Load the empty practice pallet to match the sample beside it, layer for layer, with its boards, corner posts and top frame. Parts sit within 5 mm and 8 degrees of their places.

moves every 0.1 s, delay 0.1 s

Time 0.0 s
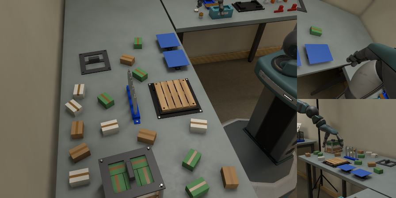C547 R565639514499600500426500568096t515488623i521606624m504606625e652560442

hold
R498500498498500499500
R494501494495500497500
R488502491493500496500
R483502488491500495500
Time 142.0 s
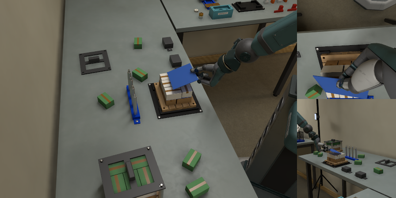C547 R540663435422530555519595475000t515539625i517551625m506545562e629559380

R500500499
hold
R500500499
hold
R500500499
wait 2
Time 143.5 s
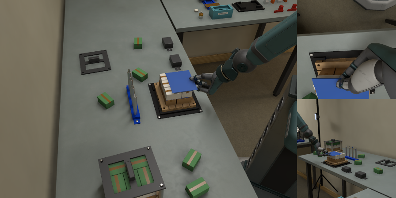C547 R541673435422530555519595474000t515538625i517552626m506545562e622561383

R500500500500500500500t500497500i499503501
Rt500495500i499505501
Rt501489499i498517500m500499505
Rt500493499i498515500m500498507
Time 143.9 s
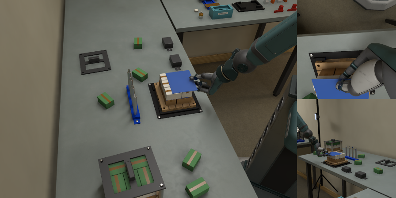C547 R541673435422530555519595474000t515534625i516555626m506545562e622561384

Rt500498500i499506499m500499504
Rt500502500i500499499m500500506
hold
Rm500500505
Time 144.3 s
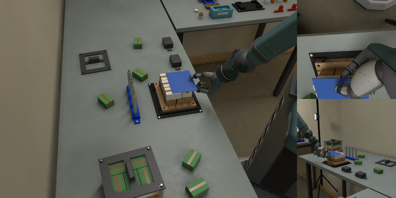C547 R541673435422530555519595474008t515530624i515564626m507543570e622561384

Ri500499500
Ri500499500
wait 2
R503500500
R507500501500501500500
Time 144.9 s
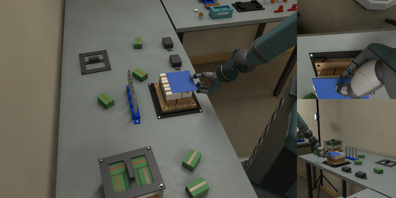C547 R541673435422530555519595474007t515531624i515563626m507543574e622561384

R509500502500502500500
R509498503
R505491505500502500500
R501485506
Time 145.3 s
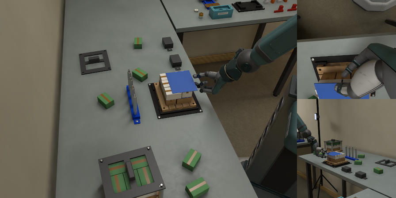C547 R544672436423530557518595474007t515531624i515563626m507543574e624560383

R496489504
R492496501500499500500
R489500500
R488500499500498500500
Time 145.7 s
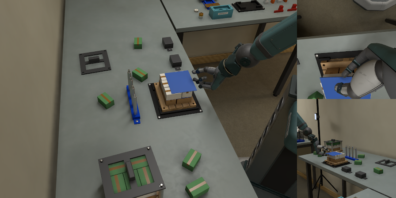C547 R541669437423530557518595474007t515531624i515563626m507543574e626560382

R489499499
R491500499500499500500
hold
R498500500
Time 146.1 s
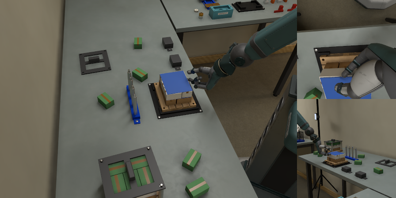C547 R538668437422530555519595474007t515531624i515562626m507543574e624560383

hold
hold
hold
R504496500
R507491501500501500500
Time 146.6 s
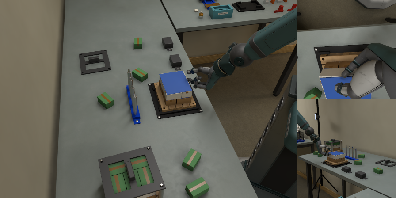C547 R538668437422530555519595474007t515531624i515562625m507543574e623560383

R506481501
R502473500
R500481500
R500494501
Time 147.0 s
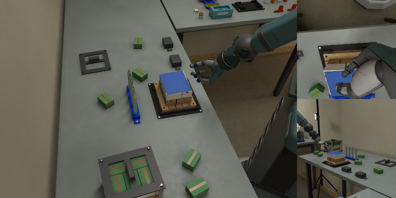C547 R540659437423530556518595474007t515531624i515562625m507543574e630559379

hold
R500500500
B500500501
B499500506
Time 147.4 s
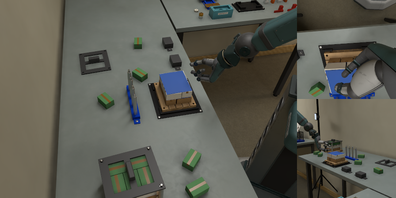C547 R540659437423530556518595474007t515531624i515562625m507543574e631559379

B496500515
B493500526
B490500536
B487499545
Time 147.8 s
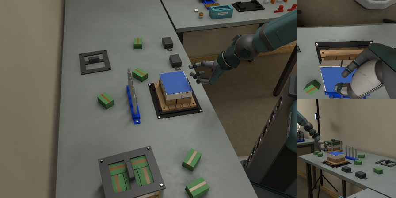C547 R538659433420530552520595475007t515531624i515562625m507543574e632559379

R500500499 B485499554
B483499561
B482499567
B480499573
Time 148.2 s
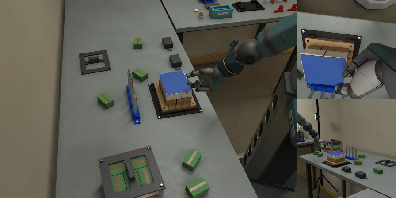C547 R534659420412530537524595479007t515531624i515562625m507543574e636559383

B479498576
B478498579
B478498578
R499500499 B479498577
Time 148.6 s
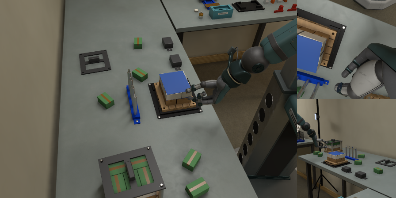C547 R533659401406530515528595485007t515531624i515562625m507543574e640559389

B480498575
B480498570
B481499565
B483499559
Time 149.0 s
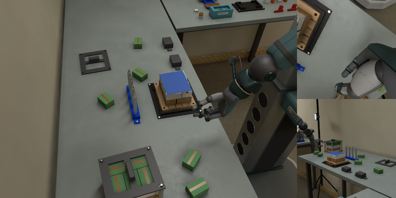C547 R536659383405530494531595492007t515531624i515562625m507543574e643559396

B486499553
R500500500 B488499544
B491499534
B493499524
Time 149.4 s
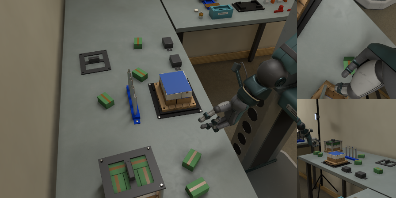C547 R540659372407530480532595496007t515531624i515562625m507543574e644559401

R500500500 B496499514
B498500503
B494500491
R500500500 B486500478
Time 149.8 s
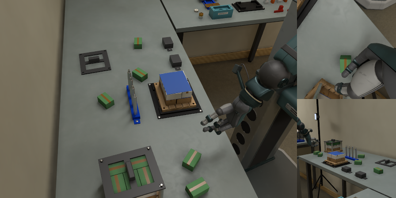C547 R541659370408530477532595498007t515531624i515562625m507543574e644559403

B477500465
B469501452
R500500501 B463502441
B458502434
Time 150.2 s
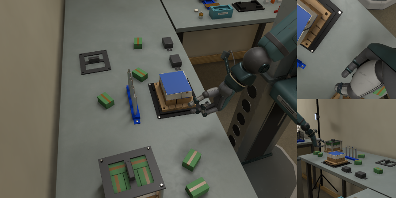C547 R532659393406530487531595494007t515531624i515562625m507543574e639559412

B454503429
B451503424
R500500501 B449504423
B449504423
